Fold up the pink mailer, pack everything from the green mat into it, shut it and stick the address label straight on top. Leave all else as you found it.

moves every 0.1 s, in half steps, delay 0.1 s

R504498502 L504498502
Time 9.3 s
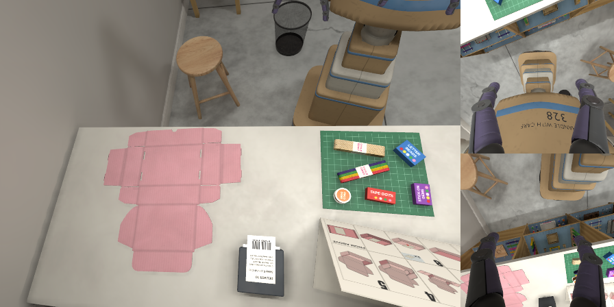C568 R536634400500600500593500464126t500426646i500574647e513566450 L601622379500600500407500536126t500575646i500426647e655560391

B500500505
B500500519
B500500537
B500500553
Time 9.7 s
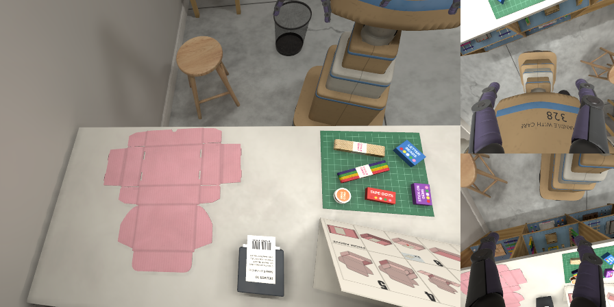C568 R537634397500600500595500468126t500426646i500574647e513566447 L603622379500600500406500533126t500575646i500426647e656560392

B500500562
B500500565
R501496503 B500500563
B500500552
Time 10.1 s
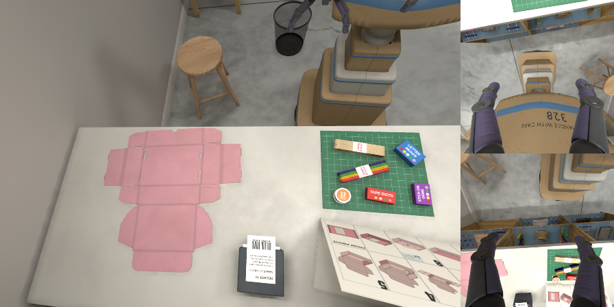C568 R547634382500600500599500484126t500426646i500574647e514566428 L615622375500600500401500516126t500575646i500426647e665560397

B500500537
hold
B502496504
B505489500
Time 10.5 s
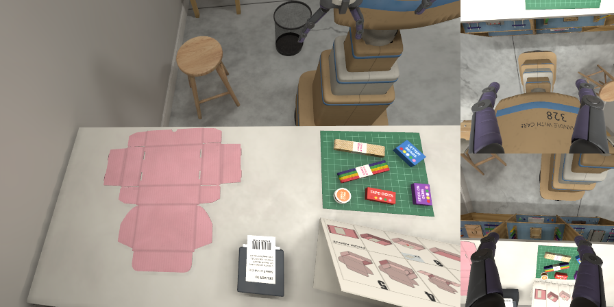C568 R553634376500600500600500493126t500426646i500574647e516566416 L621622374500600500400500508126t500575646i500426647e669560401

B508480499
B511472499
B514463499
B517456499
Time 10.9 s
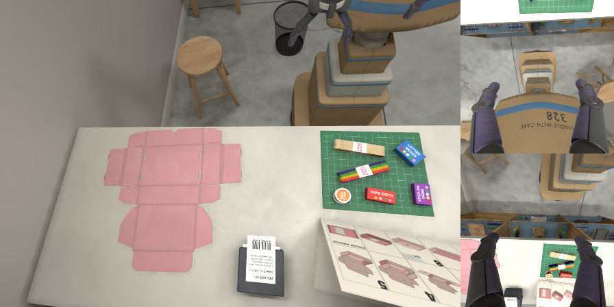C568 R544634373500600500600500493126t500426646i500574647e509566414 L612622372500600500400500508126t500575646i500426647e662560399

B520450499
B522444499
B524438499
B526434499
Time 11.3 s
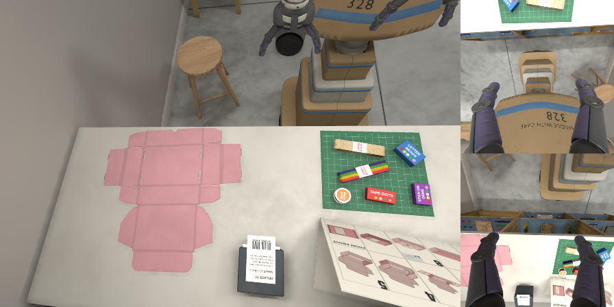C568 R522634366500600500600500493126t500426646i500574647e489566408 L591622365500600500400500508126t500575646i500426647e642560393

B527432499
B527431499
B528430499
B528430499
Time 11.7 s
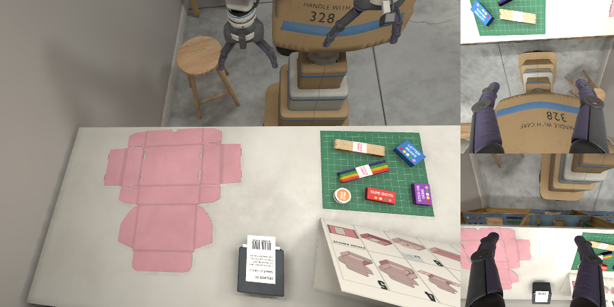C568 R493634358500600500600500492126t500426646i500574647e461566400 L561622357500600500400500508126t500575646i500426647e613560384

B526433499
B525436500
B524439500
B522445499
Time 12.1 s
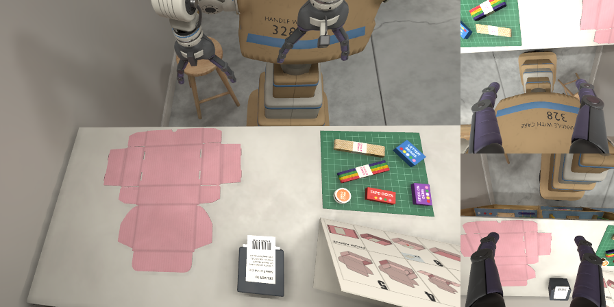C568 R465634350500600500600500492126t500426646i500574647e432566392 L533622348500600500400500508126t500575646i500426647e585560376

B520450499
B517457499
B514464500
B511471500
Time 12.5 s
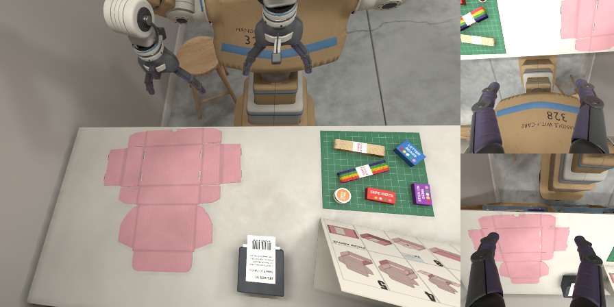C568 R445634344500600500600500492126t500426646i500574647e411566386 L513622342500600500400500509126t500575646i500426647e564560369

B508480500
B504489500
hold
hold
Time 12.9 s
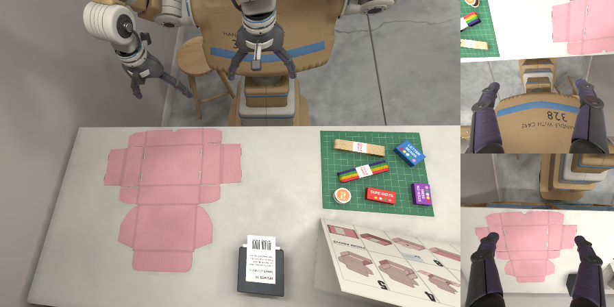C568 R437634342500600500600500492126t500426646i500574647e402566383 L505622340500600500400500509126t500575646i500426647e555560366

hold
hold
hold
hold
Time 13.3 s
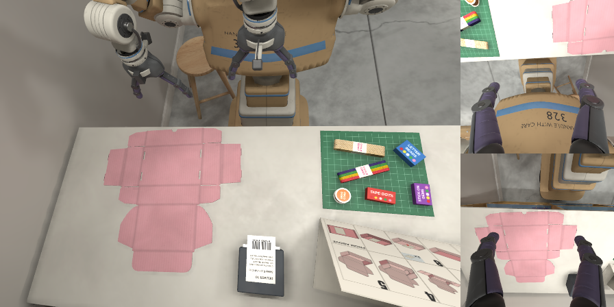C568 R437634342500600500600500492126t500426646i500574647e401566383 L506622340500600500400500509126t500575646i500426647e554560367

hold
hold
hold
R501500503e498498495 Le500498491
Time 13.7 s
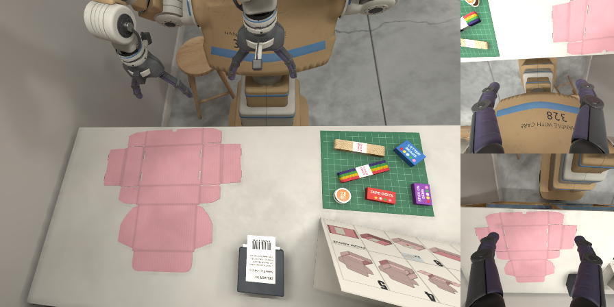C568 R438634342500600500600500492126t500426646i500574647e401566383 L506622340500600500400500509126t500575646i500426647e554560367

Re494494493 L501500503e505494485
Re492490492 Le507490479
Re493488491 L504500502e508488477
Re491486490 Le509486474
